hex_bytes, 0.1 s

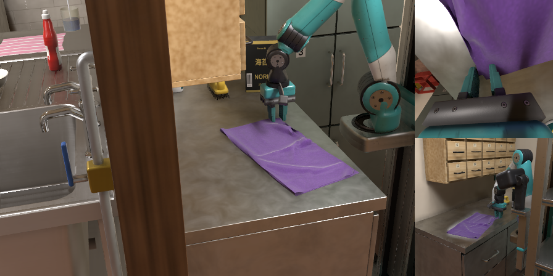R 181 676 1451, 0 100 0, -97 0 -22, 23. Camera 690, -2 46 89, 100 5 0

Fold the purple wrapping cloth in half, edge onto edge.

804810803800800800CEA
